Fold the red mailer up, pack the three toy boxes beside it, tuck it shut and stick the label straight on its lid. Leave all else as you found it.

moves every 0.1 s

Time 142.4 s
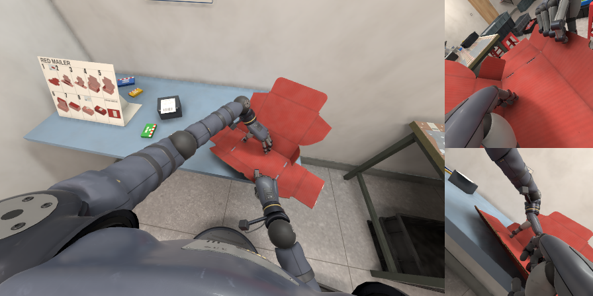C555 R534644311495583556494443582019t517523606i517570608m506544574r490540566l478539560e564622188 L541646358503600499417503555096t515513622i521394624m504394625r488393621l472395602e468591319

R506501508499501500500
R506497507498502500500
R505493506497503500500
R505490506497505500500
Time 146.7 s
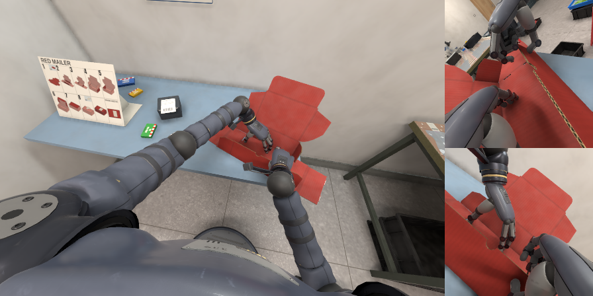C555 R553634329513594530538467586021t517522607i517570608m506544574r490540566l478539560e568630226 L541645358505600499416505554096t515511623i521394624m504393625r488393621l472395602e468592319

R503506503
Lt502497501
Rt500504500
Rt499504500 Lm503509502
Rt499505500
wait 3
Rt499505500
hold
hold
Rt499505500
hold
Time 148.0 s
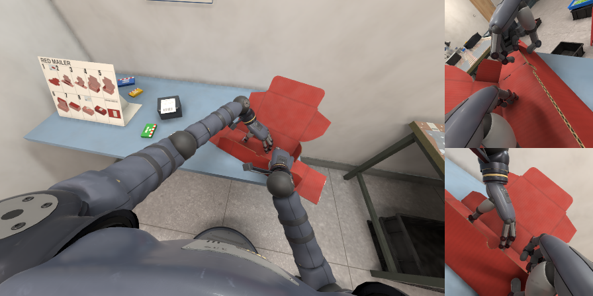C555 R553634329513594530538467586019t517523607i517570608m506544574r490540566l478539560e568630226 L541645358505600498416505555096t515511623i521394624m504393625r488393621l472395602e468592319

Rt499506499
hold
hold
hold
Lm502509502
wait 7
Rt500504500
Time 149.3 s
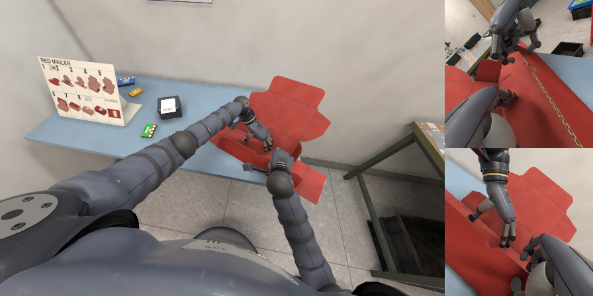C555 R553635329513594530538467586018t517524606i517570608m506544574r490540566l478539560e568630225 L541645358505600498416505555096t515511623i521394624m504394625r488393621l472395602e468592319

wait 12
Rt499503500
hold
hold
Rt499503499
hold
hold
hold
hold
hold
hold
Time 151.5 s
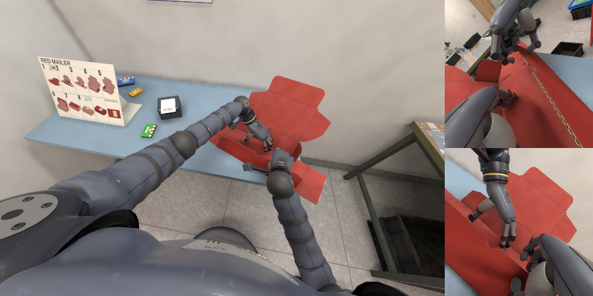C555 R553635329513594530538467586019t517523606i517570608m506544574r490540566l478539560e568630225 L541645358505600498416505555096t515511623i521394624m504394625r488393621l472395602e468591319

hold
Lt501497500
hold
hold
hold
hold
Rt499504500
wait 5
Lt502497501
hold
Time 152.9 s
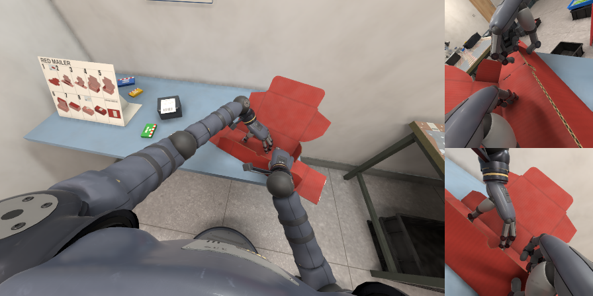C555 R553635329513594530538467586019t517523606i517570608m506544574r490540566l478539560e568630225 L541645358505600498416505555096t515511622i521394624m504393625r488393621l472395602e468591319

R503502502500499500500 Lm502510502
R502500501501498499500e512498499
R502498499503496499500
R501496497504493498500
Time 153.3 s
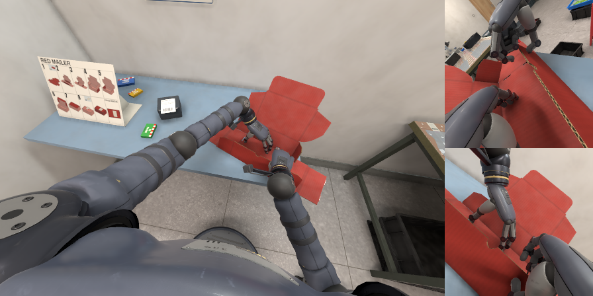C555 R553634328513594533535465587019t517523607i517570608m506544574r490540566l478539560e571630224 L541645358505600499417505555096t515512622i521394624m504394625r488393621l472395602e468591319

R500497495505492498500
R499499492505492498500 Lt501496501
R497502490504493499500
R492504488503494499500e511496482
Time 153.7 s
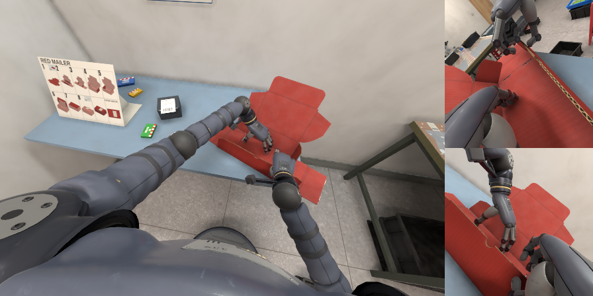C555 R552633325511591540525458587017t517525607i517570608m506544574r490540566l478539560e577628217 L541646358504600499417504555096t515512622i521394624m504395626r488393621l472395602e468591319

R489505487503495499500t498502499 Lm502508502
R489507487502495499500t499500499
R490508488502495500500 Lm502507502
R493509488503496500500t500498500
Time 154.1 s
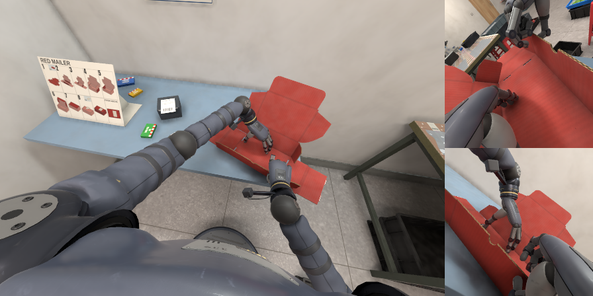C555 R547634319509589545518454587016t516526605i517570608m506544574r490540566l478539560e579626210 L541646358504600499417504555096t515512622i521394624m505395626r488393621l472395602e468591319

R497509487503497499500t501498501
R502509485503498499500t501497501 Lm501507501
R506508485503499500500 Lm501506501
R509505487502499500500
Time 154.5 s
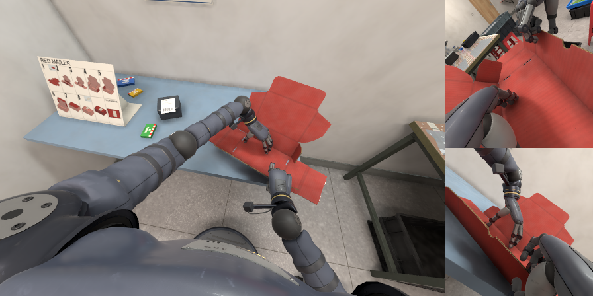C555 R547638312508587549515450585018t517524606i517570608m506544574r490540566l478539560e582623200 L541646358504600499417504555096t515512622i521394624m505395626r488393621l472395602e468591319

R511503490502500500500 Lm501506501
R512502491
R513501491501500499500e514489488
R515500492501500499500 Lm501505501
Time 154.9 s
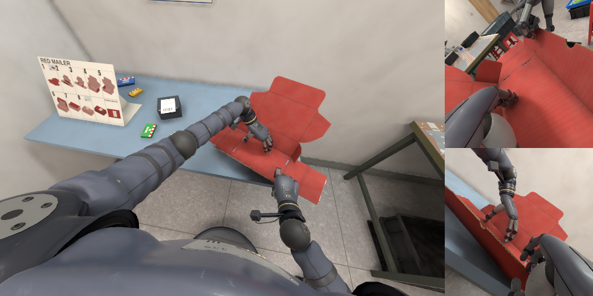C555 R552638308509585551515448584019t517523606i517570608m506544574r490540566l478539560e587618194 L541646358503600499417503555096t515511622i521394624m504395626r488393621l472395602e468591319

R516500493
R516501494
R514501495501500500500
R512500497
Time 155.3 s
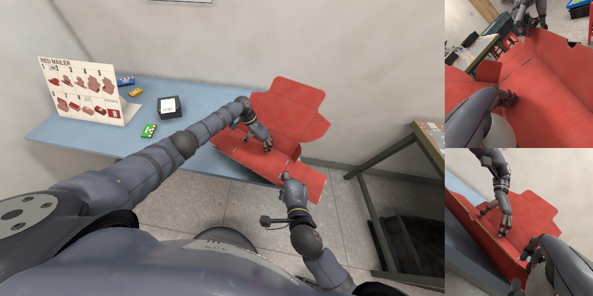C555 R559638305509585552515447583019t517523606i517570608m506544574r490540566l478539560e592614189 L541646358503600499417503555096t515511622i521394624m504394625r488393621l472395602e468591319

R508500499
hold
Lm500504500
hold
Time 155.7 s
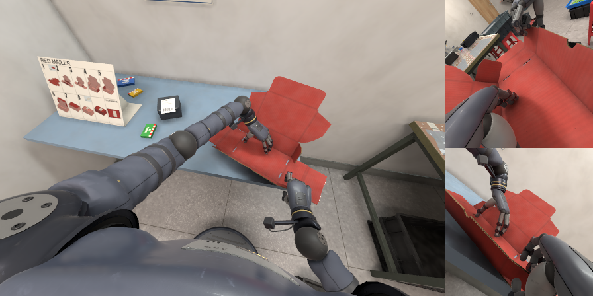C555 R561638304509584553515447583019t517523606i517570608m506544574r490540566l478539560e594612188 L541646358503600499417503555096t515511622i521394624m504394625r488393621l472395602e468591319

hold
Lm501504501
hold
Lm501504502
Lt501497500
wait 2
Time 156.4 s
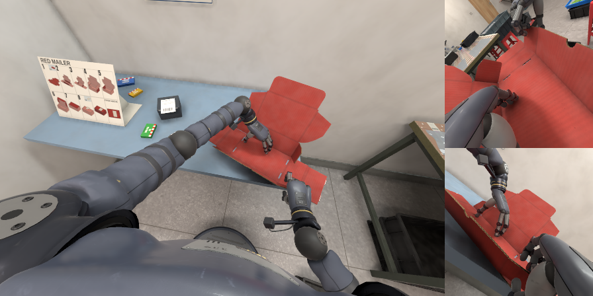C555 R561638304509584553515447583019t517523606i517570608m506544574r490540566l478539560e594612188 L541646358503600499417503555096t515511622i521394624m504394625r488393621l472395602e468591319

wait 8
Lm500504502
hold
hold
hold
hold
hold
Lt502497501m501504501
hold
hold
Lm500504500
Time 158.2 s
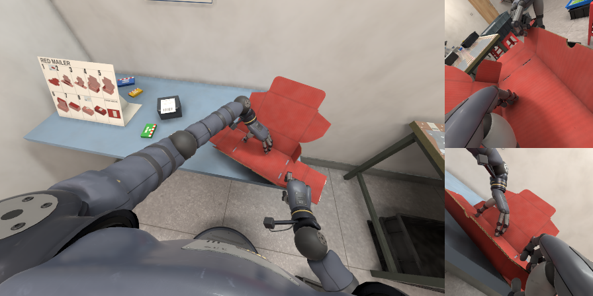C555 R561638304509584553515447583019t517523606i517570608m506544574r490540566l478539560e593612188 L541646358503600499417503555096t515511622i521394624m504394626r488393621l472395602e468591319

hold
hold
hold
R503500501
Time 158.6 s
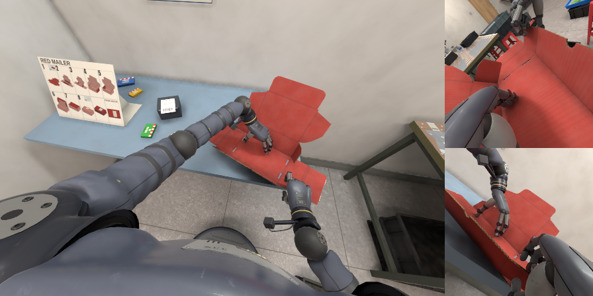C555 R561638304509584553515447583019t517523606i517570608m506544574r490540566l478539560e593612188 L541646358503600499417503555096t515511622i521394624m504394625r488393621l472395602e468591319

R506499501 Lm501503501
R509499502500501500500
R510498503
R508497505499498500500
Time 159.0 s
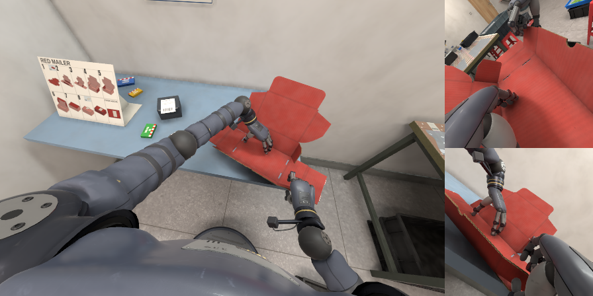C555 R564637304509584553515446583019t517523606i517570608m506544574r490540566l478539560e596611188 L541646358503600499417503555096t515511622i521394624m504394625r488393621l472395602e468591319

R506496508499495500500 Lm501503502
R505495511499493500500
R505495512498491500500
R505495512498490500500
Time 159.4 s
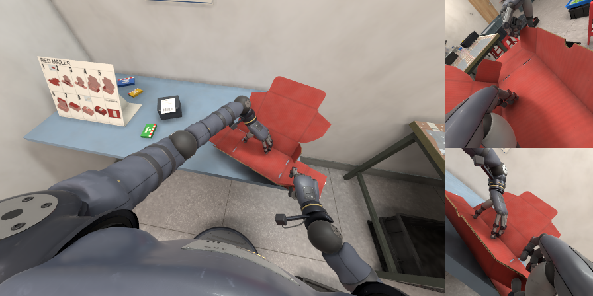C555 R566635308504585552507448585019t517523606i517570608m506544574r490540566l478539560e605607194 L541646358503600499417503555096t515511622i521394624m504394625r488393621l472395602e468591319

R504496512499490500500
R502497512499490500500
R500497511498490500500t500501500 Lm500503501
R500497510498490500500
